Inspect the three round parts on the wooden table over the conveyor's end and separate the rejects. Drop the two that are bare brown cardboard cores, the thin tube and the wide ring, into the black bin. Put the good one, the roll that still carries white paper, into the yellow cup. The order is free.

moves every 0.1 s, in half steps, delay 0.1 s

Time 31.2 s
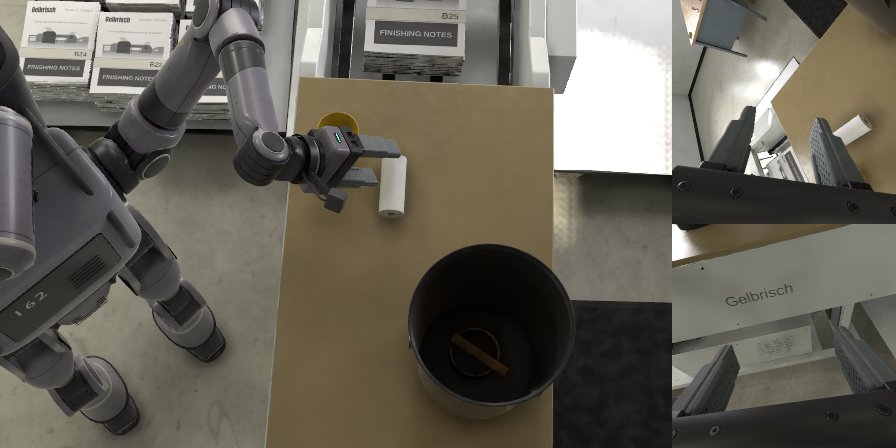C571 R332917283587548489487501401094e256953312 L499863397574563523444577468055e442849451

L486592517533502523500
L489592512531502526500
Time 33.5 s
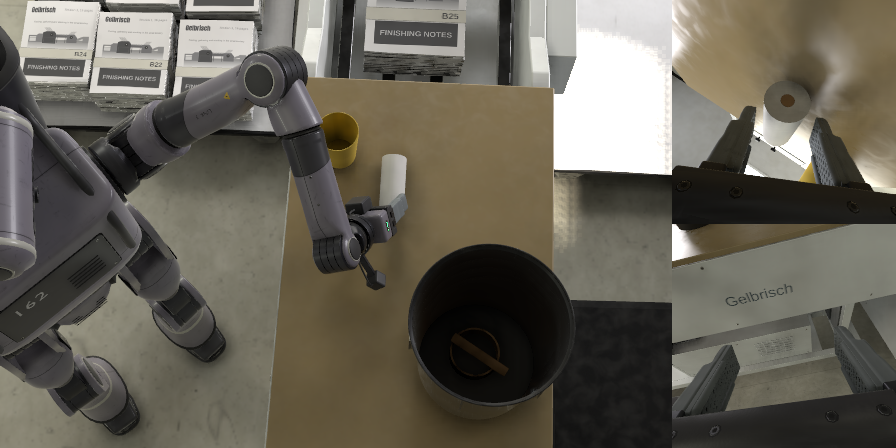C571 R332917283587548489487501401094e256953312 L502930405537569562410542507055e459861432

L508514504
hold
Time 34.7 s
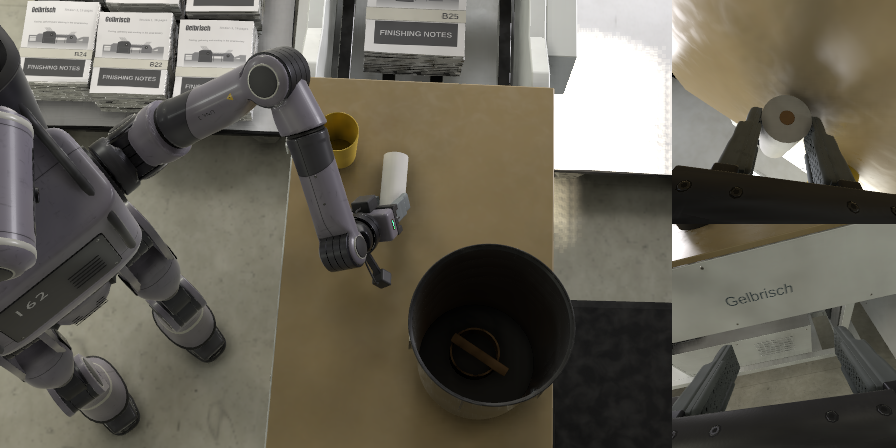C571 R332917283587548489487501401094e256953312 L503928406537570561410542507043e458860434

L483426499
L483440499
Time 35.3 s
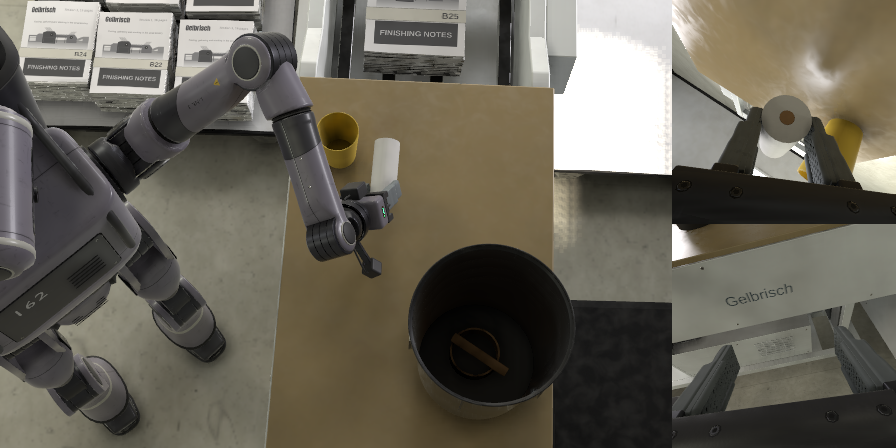C571 R332917283587548489487501401094e256953313 L500915406537569562410542507043e454856437

hold
L498490507494500489500
L495478512487498479500
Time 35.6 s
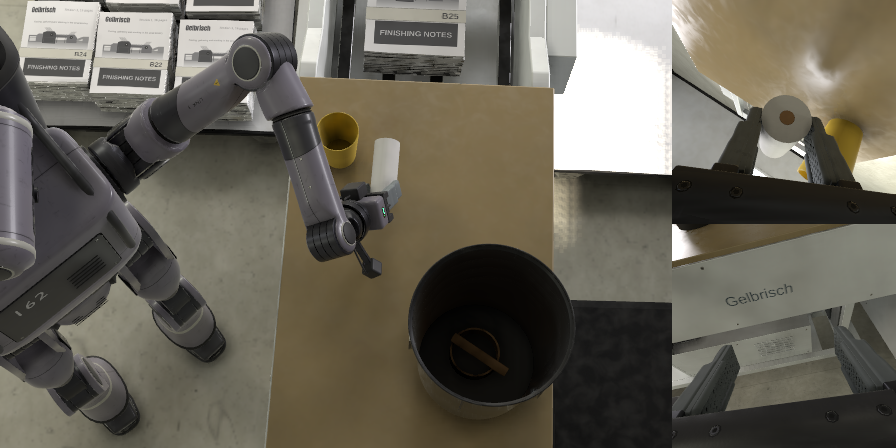C571 R332917283587548489487501401094e256953313 L500915406538569561410543507043e454855438

L493472517481498473500
L492472515478498471500
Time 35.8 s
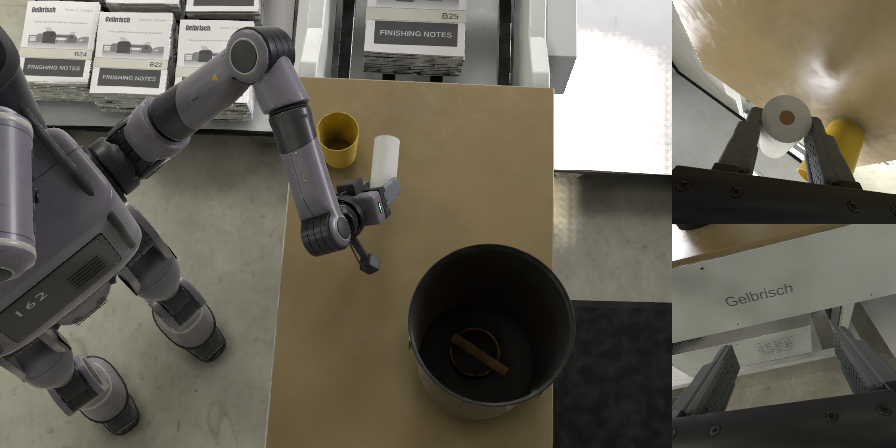C571 R332917283587548489487501401094e256953313 L499912408544569557414551503043e452855444

L492474513474500471500e468498558
L492472515473500473500e464496558
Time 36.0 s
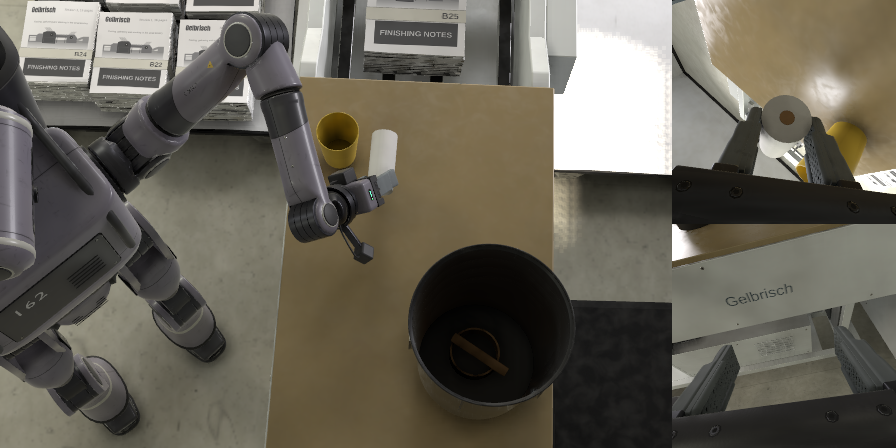C571 R332917283587548489487501401094e256953312 L498909409551569552420560498043e449855450

L490472516471500476500
L490472514472498477500
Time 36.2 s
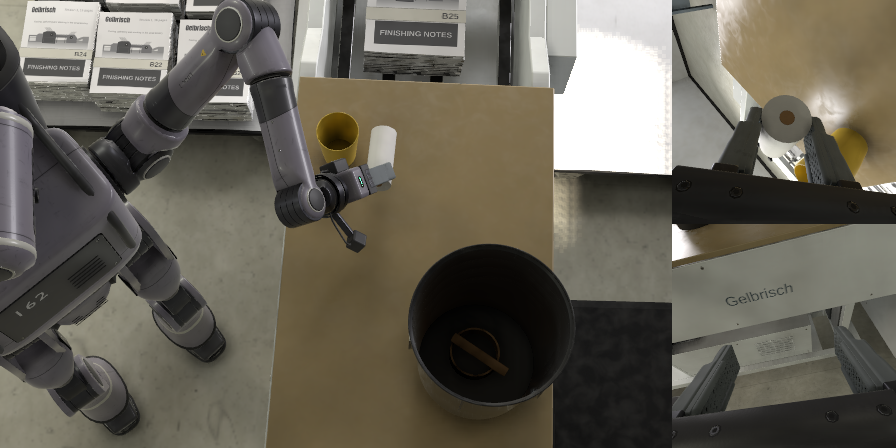C571 R331917283587548489487501401094e256953312 L497906411558569544426567492043e445856457

L492476513470498478500
L492474513469500481500
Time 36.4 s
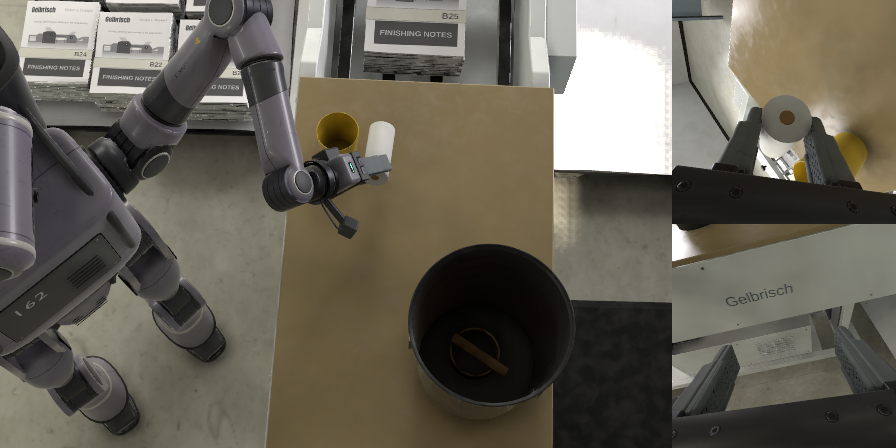C571 R332917283587548489487501401094e256953312 L496904413563568537432572484043e443859463

L490474514465500484500
L488474514464500486500
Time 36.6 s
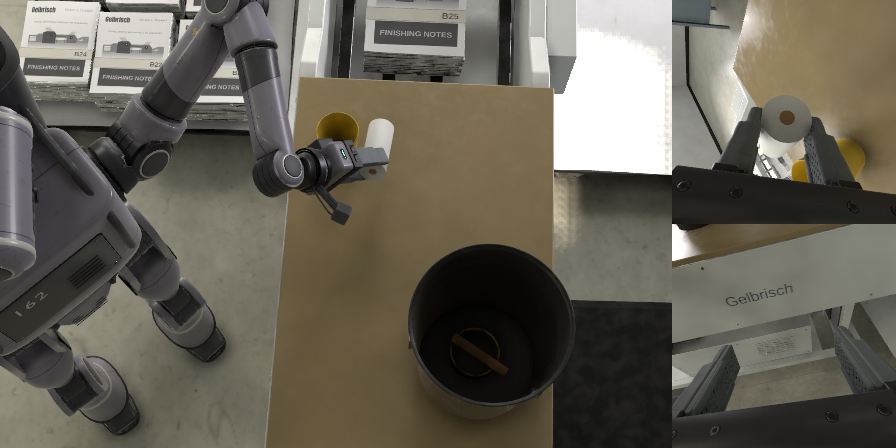C571 R332917283587548489487501401094e256953312 L495901414568568529437574475043e441864470

L490474514465500488500
L490472514465500488500
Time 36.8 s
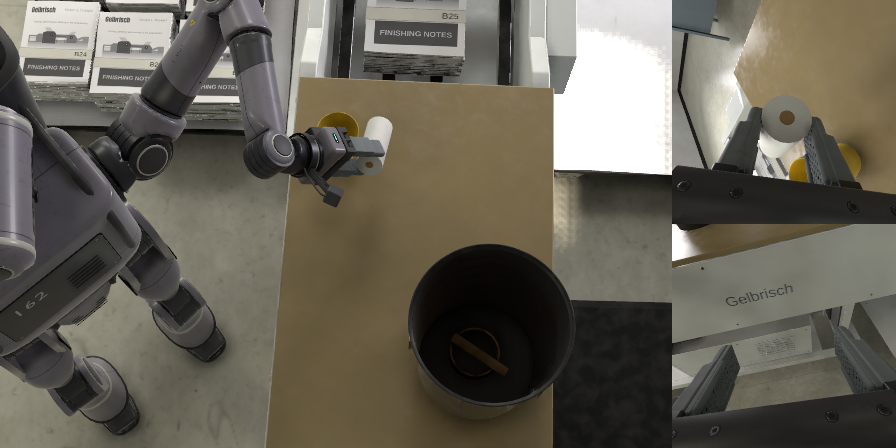C571 R332917283587548489487501401094e256953312 L494899416571568519440572465043e438870476

L488474514463498491500
L486476515463500495500
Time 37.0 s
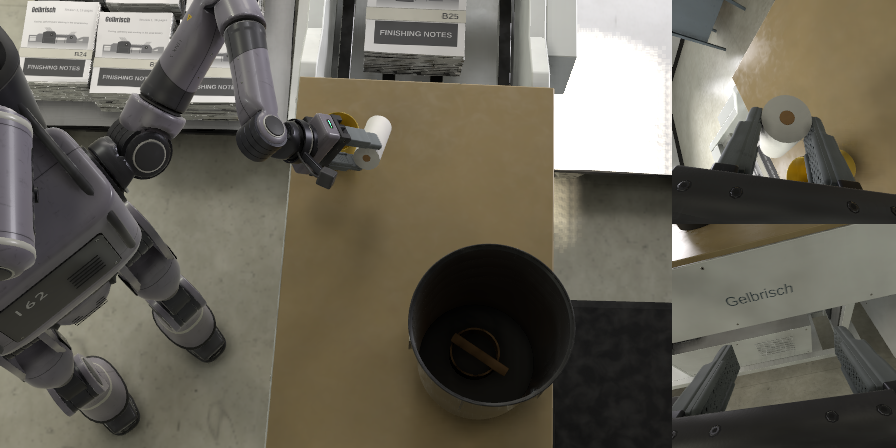C571 R332917283587548489487501401094e256953312 L493896417574567511443570456043e435874481

L486476515461500498500
L485478517462500499500e459544536
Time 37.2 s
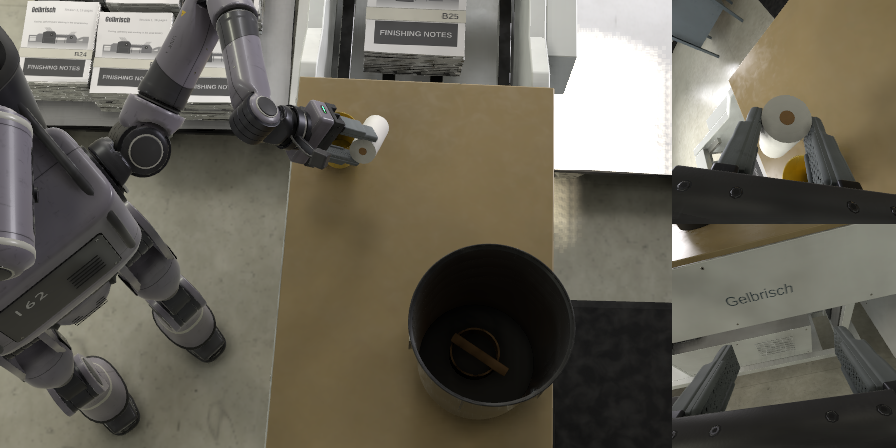C571 R332917283587548489487501401094e256953312 L492894419574567501444563447043e430878485

L483480518463500501500e460546534
L483482518463500503500
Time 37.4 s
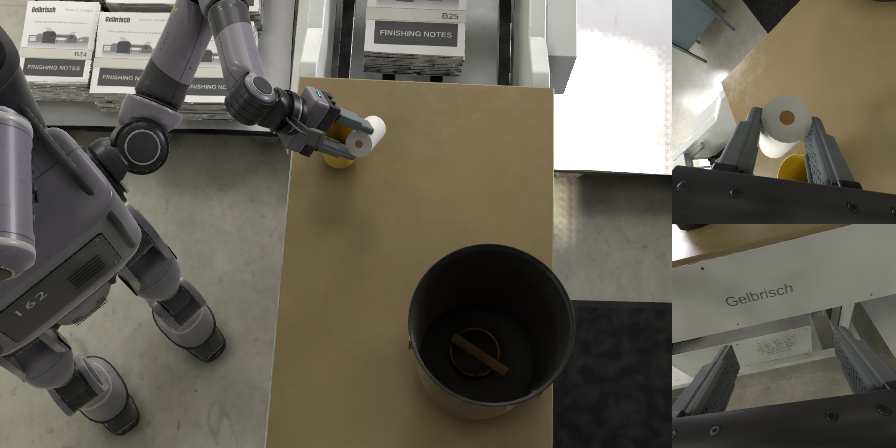C571 R332917283587548489487501401094e256953312 L490892421574566492444555438043e426883489

L483484520463500508500
L481486521463500510500
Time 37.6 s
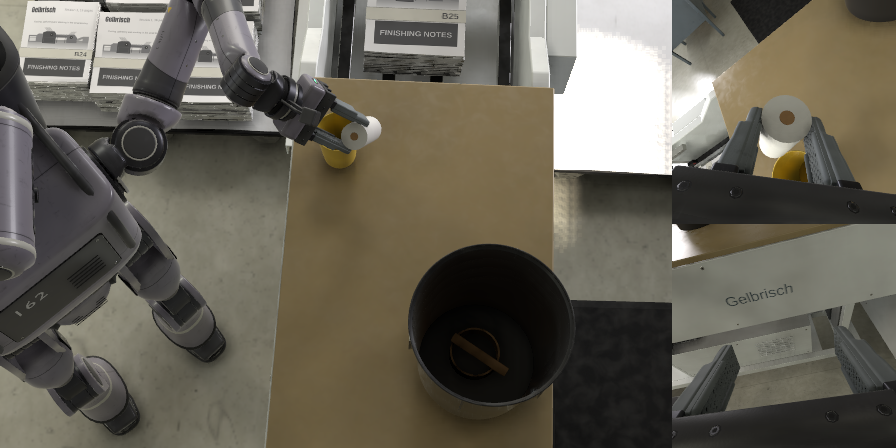C571 R332917283587548489487501401094e256953313 L488890422573566483443545431043e422887492

L481488521464502512500
L481490521464502513500
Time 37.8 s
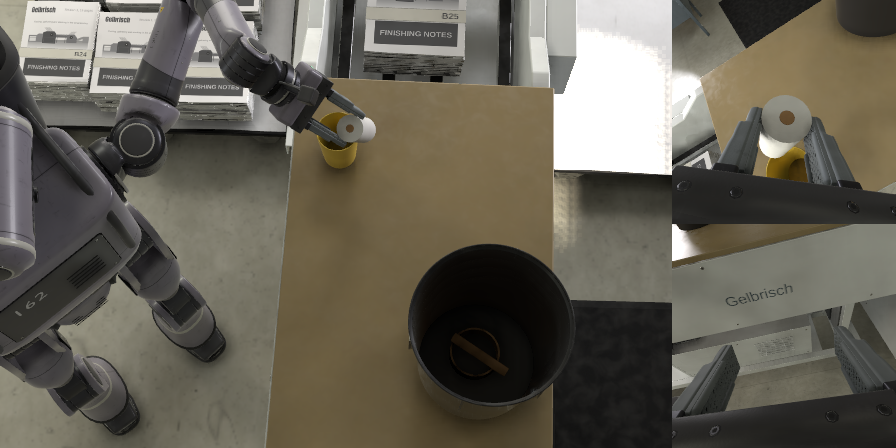C571 R332917283587548489487501401094e256953313 L486889425571565473441534426043e417891494

L480492523466500517500
L478492524468500517500
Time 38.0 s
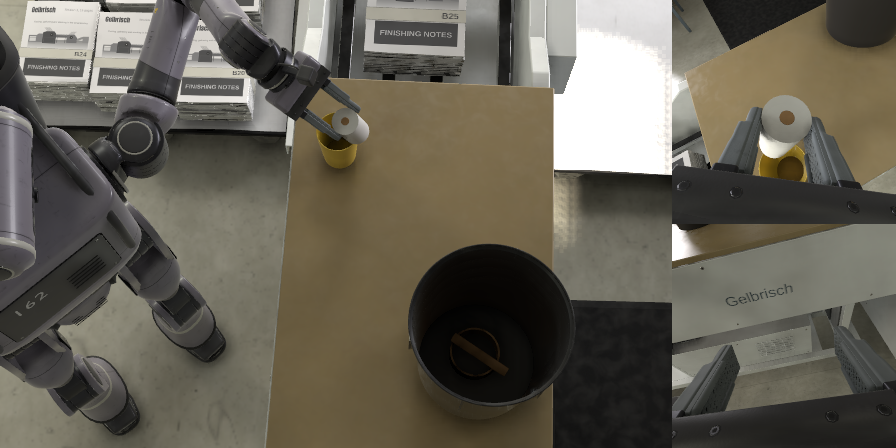C571 R332917283587548489487501401094e256953313 L484888427567565464439520423043e414895495

L477494526475500514500
L477496528481502512500
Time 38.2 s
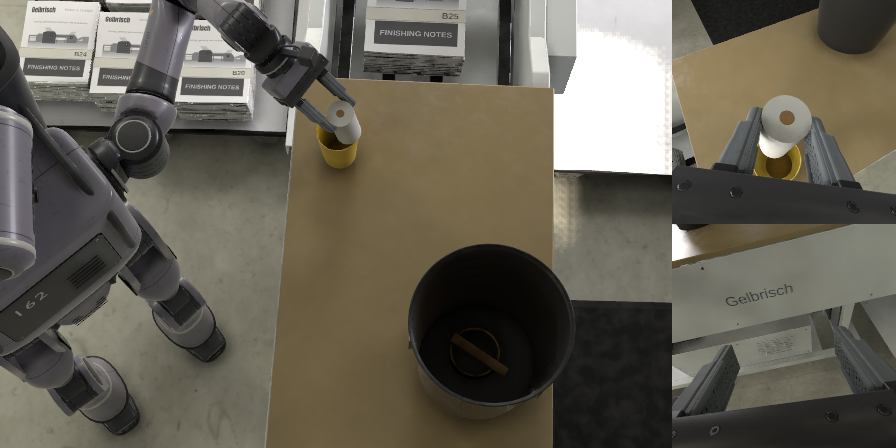C571 R332917283587548489487501401094e256953313 L482887429563564457438508422043e411898496

L485498517
L496500508497500503500
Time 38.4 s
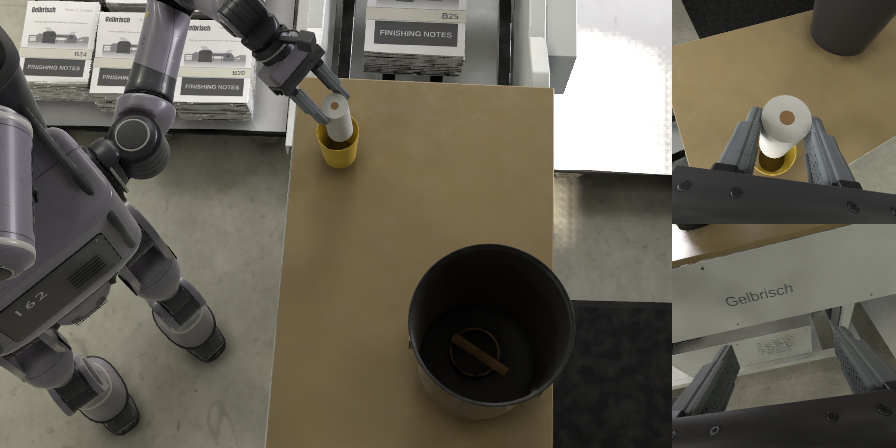C571 R332917283587548489487501401094e256953313 L480887432560564452438500422043e409900496

L500500500
hold
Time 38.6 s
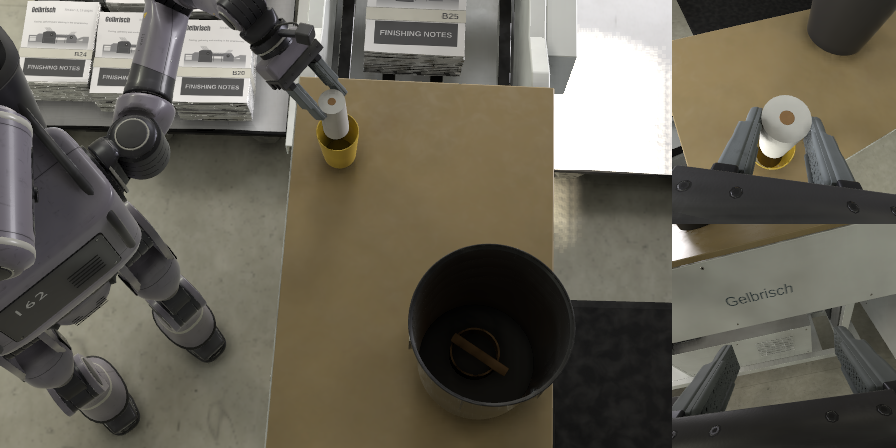C571 R332917283587548489487501401094e256953313 L480887433560564452438500422043e409900496

L500502500
L502520499
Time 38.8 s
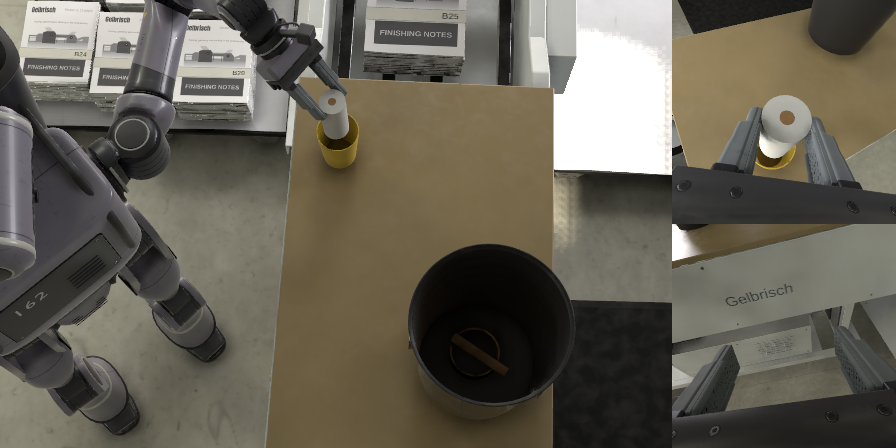C571 R332917283587548489487501401094e256953313 L479887433560564452438500422043e409900496

L503540501
L501558502e482544502
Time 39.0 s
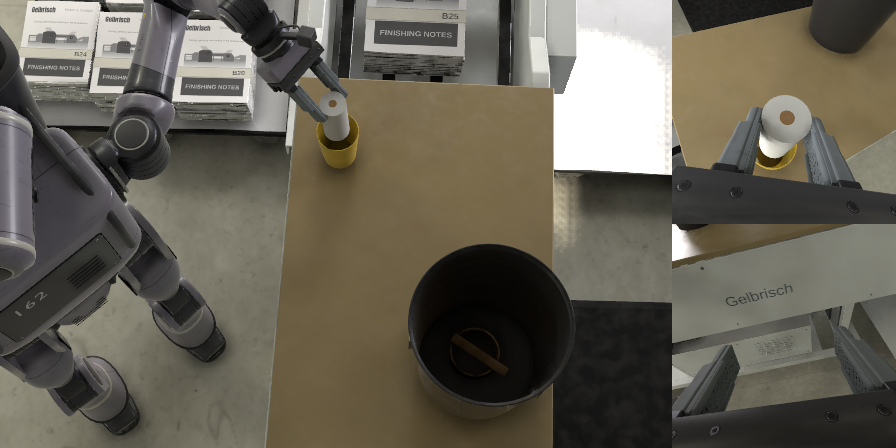C571 R332917283587548489487501401094e256953313 L480891433560564452438500422043e407902497

L499568503e489560497
L500568500e484554497
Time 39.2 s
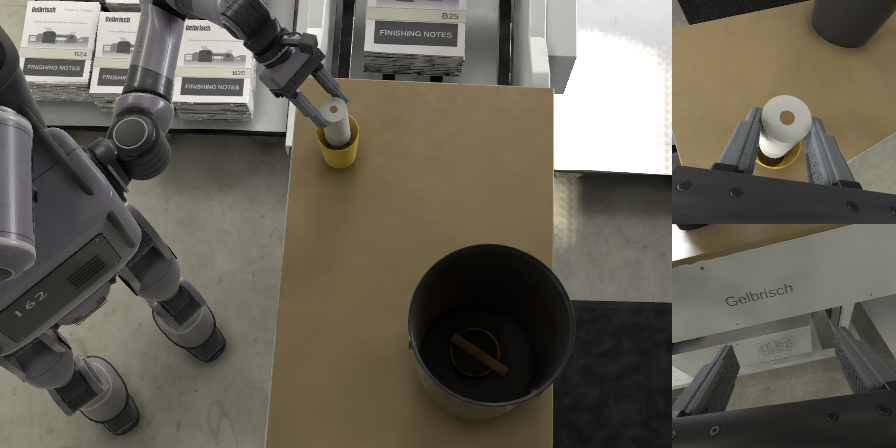C571 R331917283587548489487501401094e256953313 L480898433560564452438500422043e406908497

L500564500e484548495
L498552501e491546492
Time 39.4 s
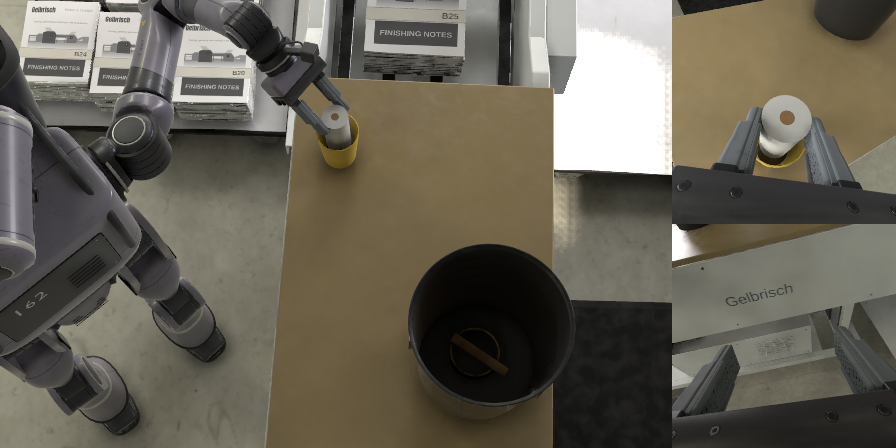C571 R332917283587548489487501401094e256953313 L480905433560564452438500422043e404913496

L500534500e492536496
L501518502e495516497
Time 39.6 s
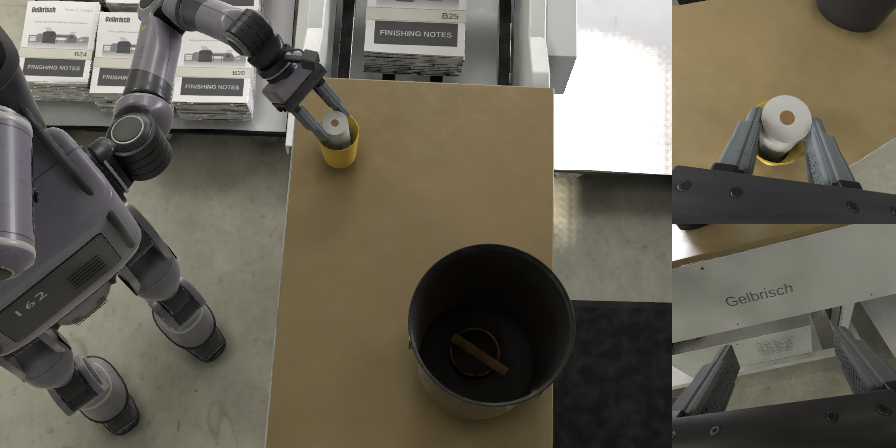C571 R332917283587548489487501401094e256953313 L480909433560564452438500422043e403917496

hold
hold
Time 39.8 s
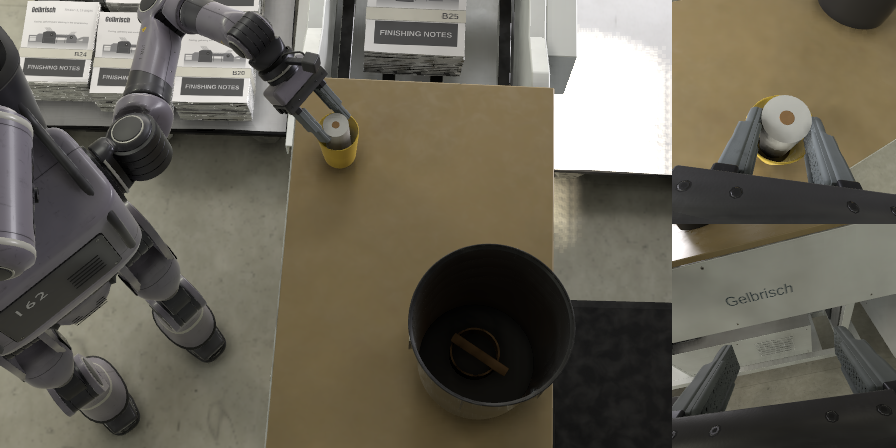C571 R332917283587548489487501401094e256953312 L480910433560564452438500422043e403918495

hold
L499500498500500500514
L499500498500500500512
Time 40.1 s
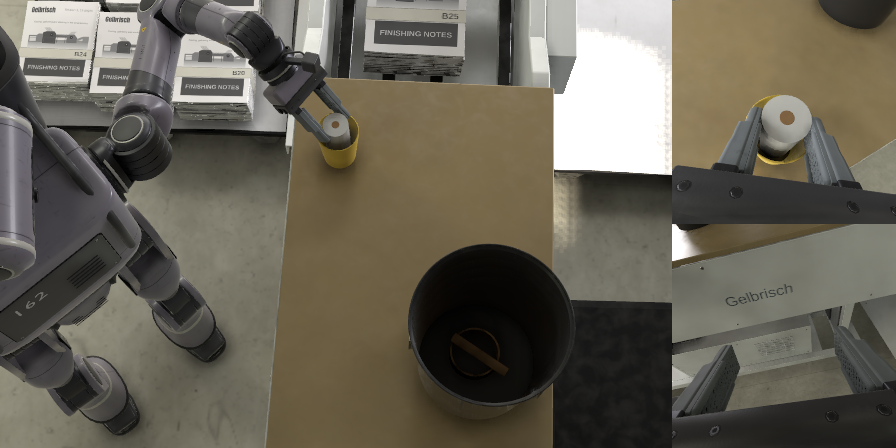C571 R332917283587548489487501401094e256953313 L480910433560565453438500422043e403918495

hold
hold
